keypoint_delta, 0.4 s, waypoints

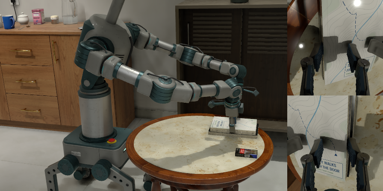R 373 737 1619, 12 93 34, -29 36 -89, 43. L 403 737 1718, -11 93 -34, -28 -36 -89, 43. Base. Camera 1246, -2 33 94, 100 5 0

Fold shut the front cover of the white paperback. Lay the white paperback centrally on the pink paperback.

R494476483500498500504498508 L501471522499498501497498491 B500501500
